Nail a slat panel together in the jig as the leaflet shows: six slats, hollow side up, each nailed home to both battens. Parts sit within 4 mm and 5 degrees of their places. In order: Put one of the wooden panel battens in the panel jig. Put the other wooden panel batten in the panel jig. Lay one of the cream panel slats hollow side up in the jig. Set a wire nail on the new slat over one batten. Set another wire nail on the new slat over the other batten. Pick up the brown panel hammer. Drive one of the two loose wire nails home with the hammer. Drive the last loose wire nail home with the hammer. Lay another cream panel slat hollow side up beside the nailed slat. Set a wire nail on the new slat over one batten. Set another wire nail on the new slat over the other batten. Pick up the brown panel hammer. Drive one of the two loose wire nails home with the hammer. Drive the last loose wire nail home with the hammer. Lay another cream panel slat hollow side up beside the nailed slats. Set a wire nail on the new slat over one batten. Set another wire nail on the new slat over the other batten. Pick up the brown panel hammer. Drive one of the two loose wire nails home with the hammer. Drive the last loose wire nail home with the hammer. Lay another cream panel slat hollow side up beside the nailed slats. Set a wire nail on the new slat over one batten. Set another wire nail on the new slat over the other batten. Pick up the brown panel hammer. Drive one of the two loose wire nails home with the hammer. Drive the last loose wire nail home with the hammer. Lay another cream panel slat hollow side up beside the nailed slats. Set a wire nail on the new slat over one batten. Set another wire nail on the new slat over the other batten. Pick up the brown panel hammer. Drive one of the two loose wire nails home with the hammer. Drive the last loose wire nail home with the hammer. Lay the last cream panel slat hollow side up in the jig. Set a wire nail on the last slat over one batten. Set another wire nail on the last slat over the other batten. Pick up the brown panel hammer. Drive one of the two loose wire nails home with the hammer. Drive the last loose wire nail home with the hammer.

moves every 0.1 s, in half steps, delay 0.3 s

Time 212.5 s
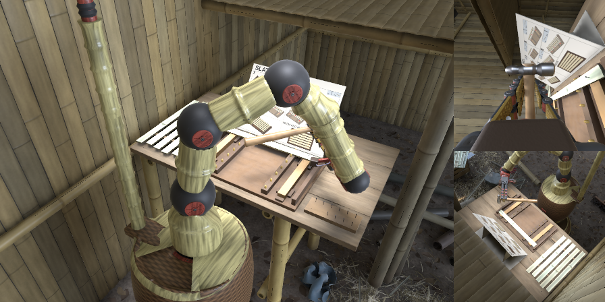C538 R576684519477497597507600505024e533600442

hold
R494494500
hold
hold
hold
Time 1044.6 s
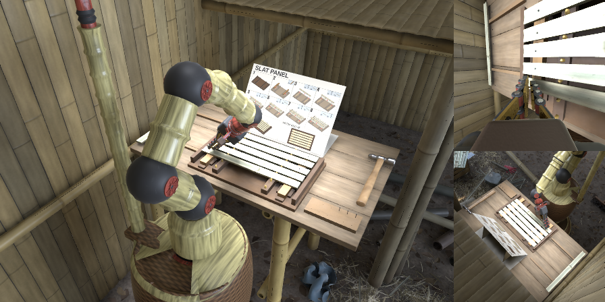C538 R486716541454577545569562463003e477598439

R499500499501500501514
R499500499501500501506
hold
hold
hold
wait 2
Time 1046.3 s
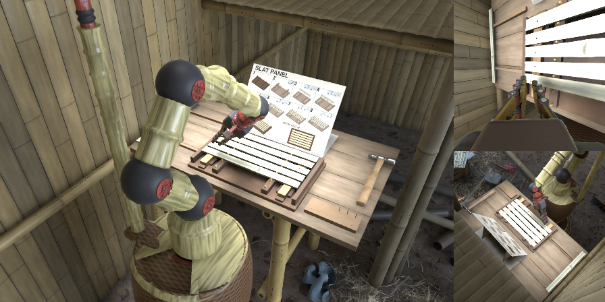C538 R492706536455577545569562463013e474595433

R595506440492500491500e522498517
R595508440490502491505e527500518
R597508439491502489500e529500518
R598508440491502489500e534502516
R597508442491502489500e536502516
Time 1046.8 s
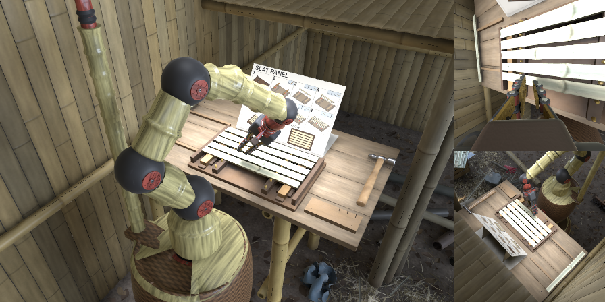C538 R519706520461583540573554459014e476595435

R595506440491500489500e541504514
R595506440492500491500e542504513
R597506442492502491500e546506511
R597506442491502489500e547508510
R597506442491502489500e549508508
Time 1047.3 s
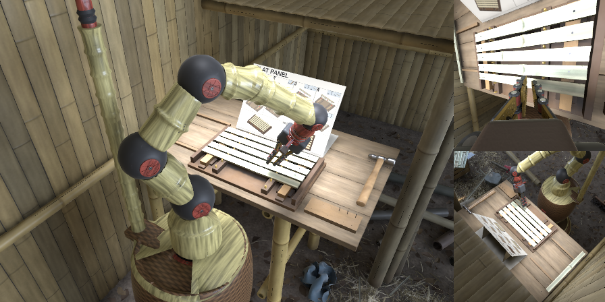C538 R544709505468588535577546455011e485595439

R595508440491502489500e553510507
R595508440491502489500e554510505
R597506442492502488500e555512504
R597506442492500488500e555514501
R594506442491500489500e557518499
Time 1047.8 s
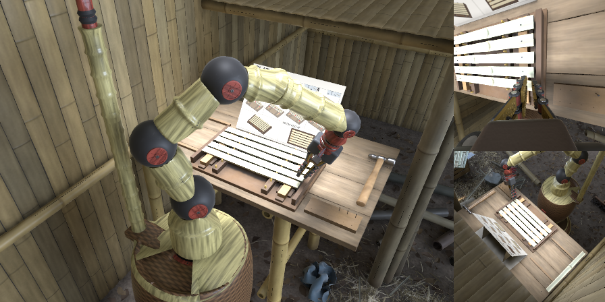C538 R570711490475592529579537450011e497597441

R588510442491502489500e555520498
R577516443492502491500e546518496
R540530445495502493500
R504544453
R484542467498500496500
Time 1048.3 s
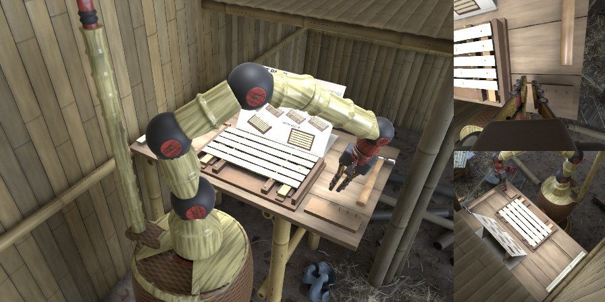C538 R594713474483596523581527448011e512601441

R486532482
R494522492
R497520497
R499510499
hold
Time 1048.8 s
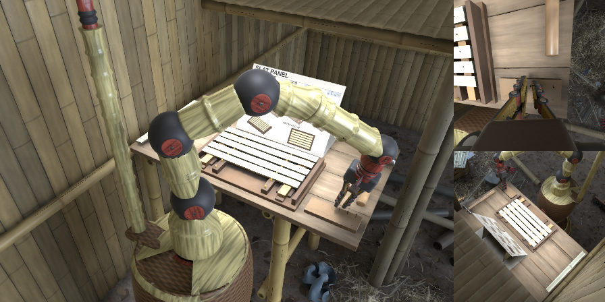C538 R596723466485596522581524447011e515604439

hold
hold
hold
hold
hold
hold
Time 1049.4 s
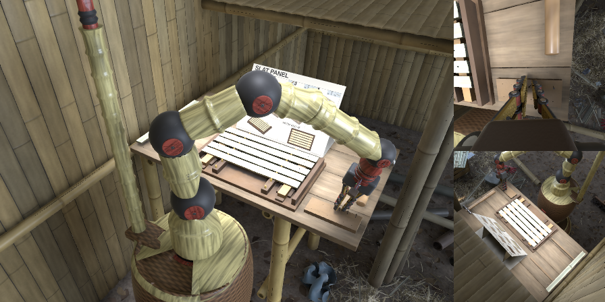C538 R596725465486597522581524447011e516605439

hold
R496496502
hold
hold
hold
R497496500
R496496502500500500489
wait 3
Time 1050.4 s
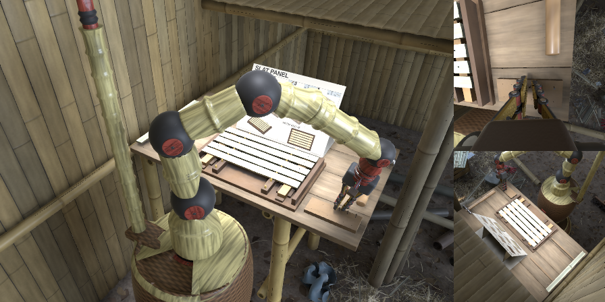C538 R595725466486597522581524447011e516604439

hold
hold
hold
hold
hold
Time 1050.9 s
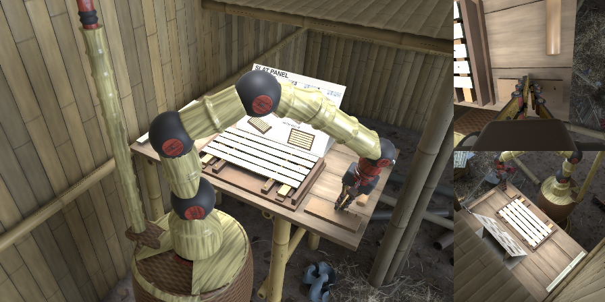C538 R595725466485597522581524447004e516604439

hold
R496488499
R496476499
R497462500
R496454502
R486440507
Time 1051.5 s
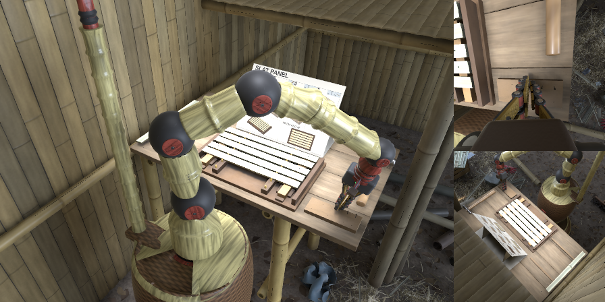C538 R595725466486597521581524447002e516604439

R474428517499500499500
R447444536497500497500
R423474554497500495500
R412494564497500495500
R412498564497500495500
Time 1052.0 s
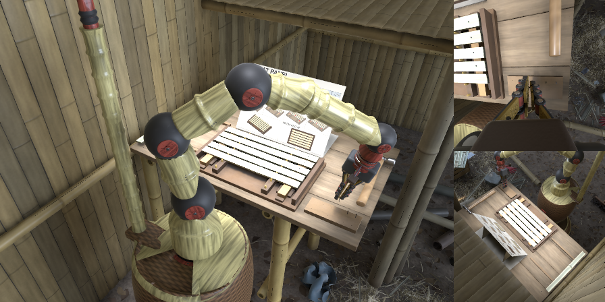C538 R593712468486597521581523447002e509599439

R412498564497500495500
R412498561497500495500
R417498558498500496500
R428502551497500497500
R452512533
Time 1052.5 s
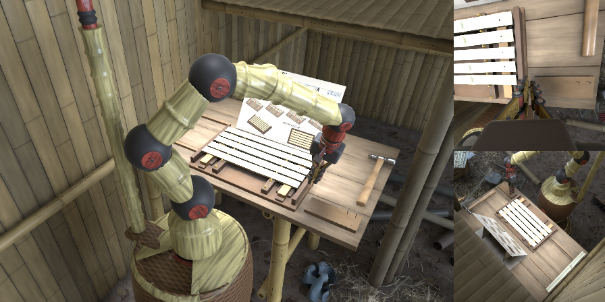C538 R574709482492598518582517446002e489594439

R475520516
R493516505
Re496514499
Re493514496
hold
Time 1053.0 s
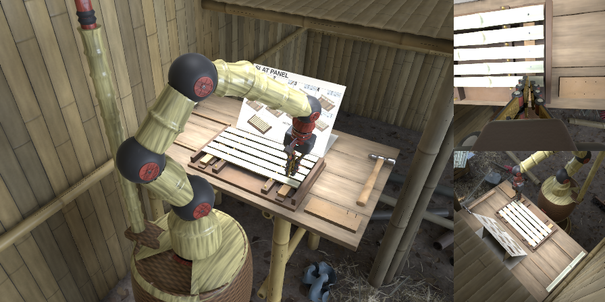C538 R556711495495599515583512445002e480593437

hold
hold
hold
hold
hold
R500498497
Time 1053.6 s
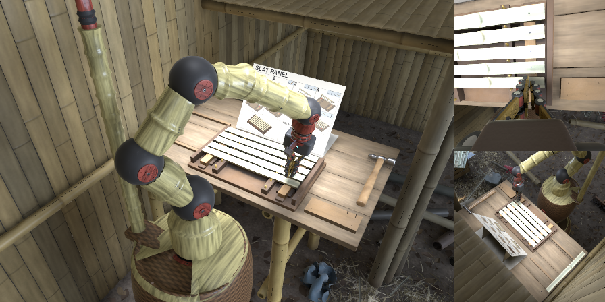C538 R556712495495599515583513445002e480595437

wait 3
R501502499504500501500
R500504500509500505500
R500506500509500505500
R500506500507500504500
R499508499
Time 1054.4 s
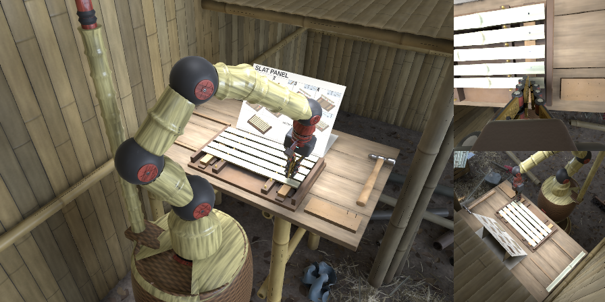C538 R556713495494598517583514446002e480595437

R497508497
R497506497
hold
hold
hold
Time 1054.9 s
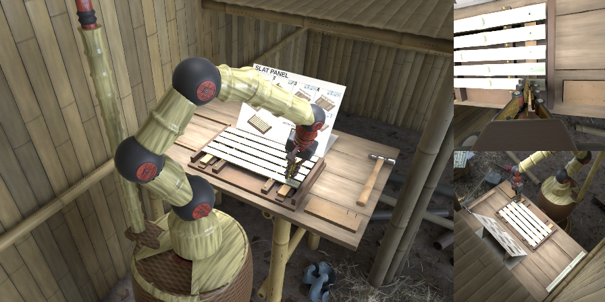C538 R556714495492597521582519446002e482595438

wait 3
R497508497502500507500
R497510497506500511500
R497512497508500512500
R497514497508500512500
hold
hold
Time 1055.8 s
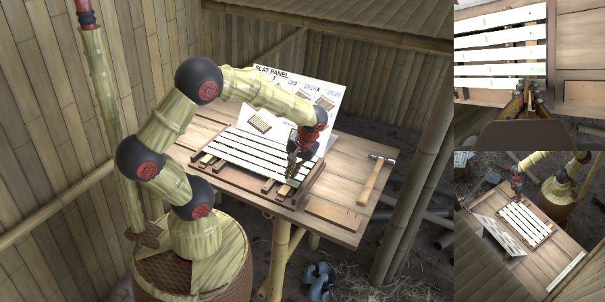C538 R556715495488597523582523447002e484596438

hold
hold
hold
hold
hold
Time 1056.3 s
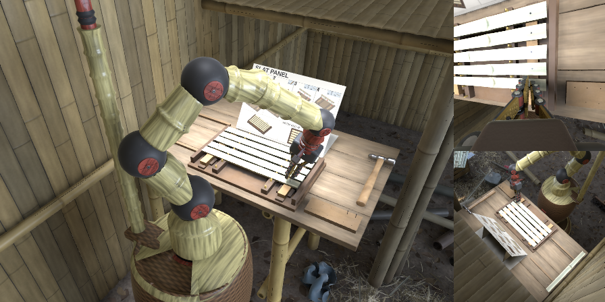C538 R557715495483595526580529448002e487596439

R496514499503500505500
R496514499506500511500
R496516499509500514500
R493516499509500514500
R493518499509500514500
R493518499508500512500
hold
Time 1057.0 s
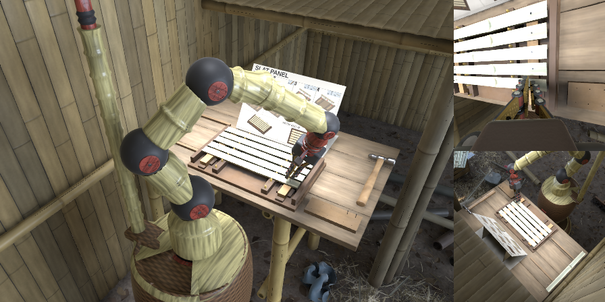C538 R557715494478593530578535449002e490597440

hold
hold
hold
hold
hold
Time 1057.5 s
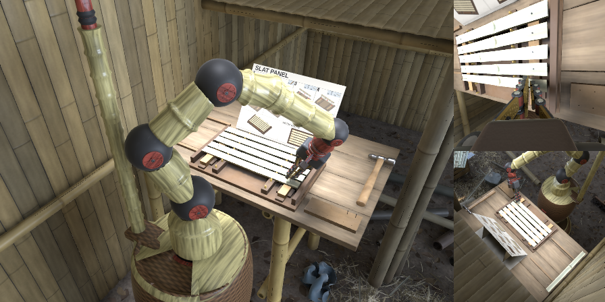C538 R557715494471589535576544451003e494598441

hold
R492518501503500505500
R492520501506500511500
R492520501510500516500
R490522499510500516500
R490522499508500515500
R490522499508500512500
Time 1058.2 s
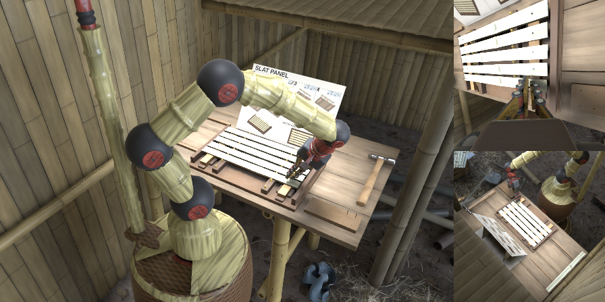C538 R557715494468587537574547452003e496598441

R489522501
R487522502500500503500
hold
hold
hold
